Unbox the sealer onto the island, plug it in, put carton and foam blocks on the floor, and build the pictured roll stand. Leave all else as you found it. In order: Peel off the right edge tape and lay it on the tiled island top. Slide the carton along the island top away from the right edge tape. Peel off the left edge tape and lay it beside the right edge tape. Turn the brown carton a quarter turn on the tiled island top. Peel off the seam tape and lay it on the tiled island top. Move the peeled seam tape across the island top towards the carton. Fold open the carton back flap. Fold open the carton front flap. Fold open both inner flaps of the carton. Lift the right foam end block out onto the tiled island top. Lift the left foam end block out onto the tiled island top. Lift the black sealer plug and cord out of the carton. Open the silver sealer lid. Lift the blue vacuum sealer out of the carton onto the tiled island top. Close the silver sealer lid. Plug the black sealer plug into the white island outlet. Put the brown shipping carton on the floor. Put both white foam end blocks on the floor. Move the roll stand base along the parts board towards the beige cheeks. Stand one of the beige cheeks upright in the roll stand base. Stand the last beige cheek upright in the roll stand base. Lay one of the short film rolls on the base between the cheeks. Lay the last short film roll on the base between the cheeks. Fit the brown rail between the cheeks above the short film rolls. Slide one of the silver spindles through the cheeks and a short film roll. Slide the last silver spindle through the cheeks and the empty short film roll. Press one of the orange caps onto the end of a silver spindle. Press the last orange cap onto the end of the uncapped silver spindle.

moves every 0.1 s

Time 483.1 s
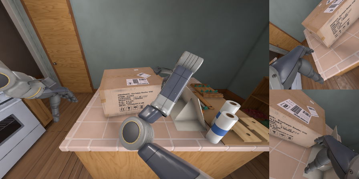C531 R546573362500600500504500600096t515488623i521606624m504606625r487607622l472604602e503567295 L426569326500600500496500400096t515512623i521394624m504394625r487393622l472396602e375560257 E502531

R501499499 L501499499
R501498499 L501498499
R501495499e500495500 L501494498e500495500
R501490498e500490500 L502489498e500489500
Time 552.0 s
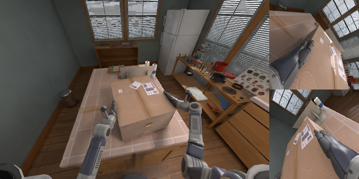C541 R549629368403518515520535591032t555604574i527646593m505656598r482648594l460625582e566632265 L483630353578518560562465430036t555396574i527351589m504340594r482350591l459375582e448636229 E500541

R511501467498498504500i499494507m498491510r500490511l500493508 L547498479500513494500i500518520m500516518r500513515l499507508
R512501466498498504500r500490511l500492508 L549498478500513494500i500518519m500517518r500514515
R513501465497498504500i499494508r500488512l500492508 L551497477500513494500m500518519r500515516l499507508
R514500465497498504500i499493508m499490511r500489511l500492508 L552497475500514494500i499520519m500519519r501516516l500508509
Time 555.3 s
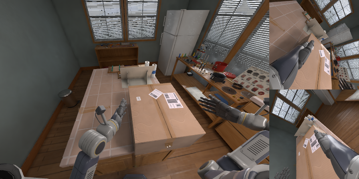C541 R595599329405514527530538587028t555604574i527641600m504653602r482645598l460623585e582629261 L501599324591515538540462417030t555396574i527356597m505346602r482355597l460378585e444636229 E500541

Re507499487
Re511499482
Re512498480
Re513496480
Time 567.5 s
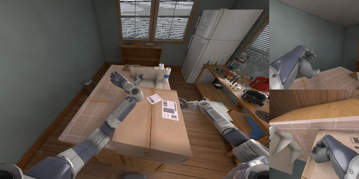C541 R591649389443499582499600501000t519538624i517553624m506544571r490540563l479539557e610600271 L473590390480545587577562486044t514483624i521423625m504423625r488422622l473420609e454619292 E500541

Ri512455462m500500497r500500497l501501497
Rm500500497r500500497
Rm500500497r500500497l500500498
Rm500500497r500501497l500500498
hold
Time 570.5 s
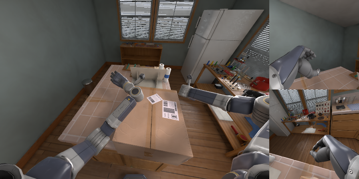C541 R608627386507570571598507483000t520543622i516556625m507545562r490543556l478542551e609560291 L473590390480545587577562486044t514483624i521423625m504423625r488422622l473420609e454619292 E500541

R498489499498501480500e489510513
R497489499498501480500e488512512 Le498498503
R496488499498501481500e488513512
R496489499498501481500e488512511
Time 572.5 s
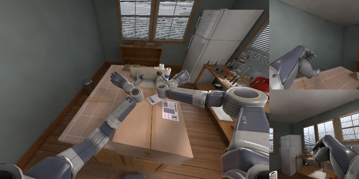C541 R583584389546534582572431488000t519544622i517553624m507545562r490543556l478542551e596562303 L473591390480545587577562486044t514483624i521423625m504423625r488422622l473420609e454619291 E500541

R485465499506497498500e493485504
R486464500505497498500e494484503
R486463500504497499500e496484501
R487462499504497499500e495482501
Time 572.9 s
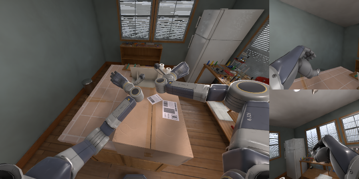C541 R575568391541528587571431488000t519544622i517553624m507545562r490543556l478542551e594554303 L473590390480545587577562486044t514483624i521423625m504423625r488422622l473420609e454618291 E500541

R488463498504498499500e495485501
R489463499504498499500e494485501
R490463499503498499500e495485500
R490462499503498499500e494484500
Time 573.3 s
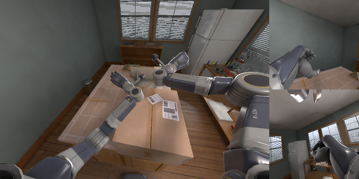C541 R569553392538524589571431488000t520545622i517553624m507545562r490543556l478542551e592547304 L473590390480545587577562486044t514483624i521423625m504423625r488422622l473420609e454618291 E500541

R490462499504499499500e493484500
R490462499503499499500e492484500
R490463498503498499500e493486500
R493468498e494489500
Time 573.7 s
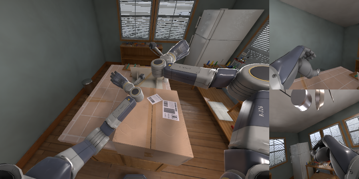C541 R564538393535521591571431488000t521545621i517553624m507545562r490543556l478542551e589541304 L473590390480545587577562486044t514483624i521423625m504423625r488422622l473420609e454618291 E500541

R496476498502499499500e494491500
R499485498
hold
R503496497501501500500
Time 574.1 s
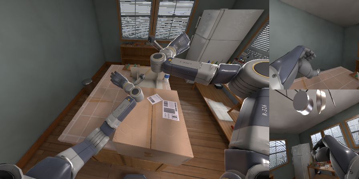C541 R562532393534520592571430489000t521545621i517553624m507545562r490543556l478542551e588538303 L473590390480545587577562486044t514483624i521423625m504423625r488422622l473420609e454618291 E500541

hold
L500499498
Rt501540470i511454463 L506501498
L517504497
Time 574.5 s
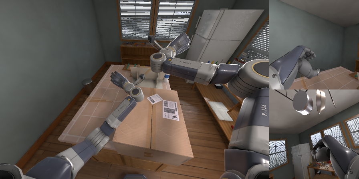C541 R562532393535519592571431488000t521545621i517553624m507545562r490543556l478542551e588538303 L474591390480545587577562486044t514483624i521423625m504423625r488422622l473420609e455618291 E500541

L530507496
L541510496
L547511496
L549511495
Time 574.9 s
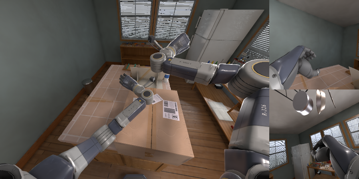C541 R562532393535519592571430488000t521545621i517553624m507545562r490543556l478542551e588538304 L491595389480545587577562486044t514483624i521423625m504423625r488422622l473420609e465614294 E500541

L547512497
L541514503
L526515511
L506514518
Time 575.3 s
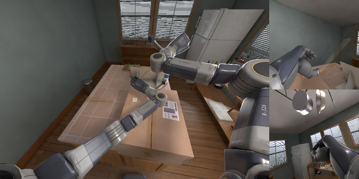C541 R562532393535520592571431488000t521545621i517553624m507545562r490543556l478542551e587538303 L507601390479544587577562487044t514483624i521423625m504423625r488422622l473420609e477606295 E500541

L494513523
L492512524
L493510520
L495508515
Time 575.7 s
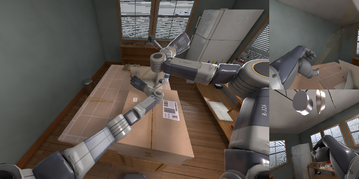C541 R562532393535519592571431488000t521545621i517553624m507545562r490543556l478542551e588538303 L506607401479545587577562487044t514483624i521423625m504423625r488422622l473420609e482598298 E500541

L497505509
L498501502
hold
hold
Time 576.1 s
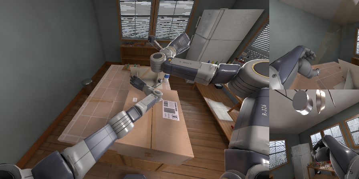C541 R562532393535519592571431488000t521545621i517553624m507545562r490543556l478542551e587538303 L505609405480545587577562486044t514483624i521423625m504423625r488422622l473420609e485593299 E500541

Rt500539471i511454462 Lt501495500i500505500m500505500r500505500l500505500
hold
Li500505500m500505500r500506500l500505500
Lt500497500i500505500m500505500r500506500l500505500
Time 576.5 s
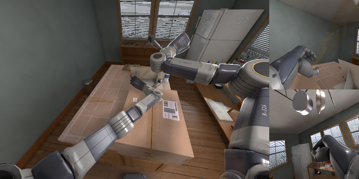C541 R562532393535519592571431488000t521545621i517553624m507545562r490543556l478542551e588538303 L505609405480545587577562486035t515479624i521428625m504428625r488427622l472425609e485594299 E500541

Lt500497500i500505500m500505500r500506500l500505500
Lt500497500i500505500m500505500r500506500l500505500
Lt500497500i500505500m500505500r500506500l500505500
Lt500496500i500505500m500505500r500506500l500505500
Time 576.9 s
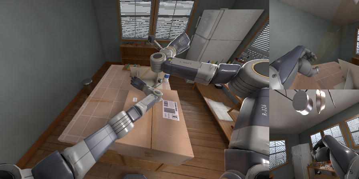C541 R562532393535519592571431488000t521545621i517553624m507545562r490543556l478542551e587538303 L505609405480545587577562486026t515476624i521434626m504435625r488435622l472432609e485594299 E500541

Lt500496500i500506500m500505500r500506500l500505500
Lt500496500i500506500m500505500r500506500l500505500
Lt500496500i500506500m500505500r500506500l500505500
Lt500495500i500506500m500505500r500506500l500505500
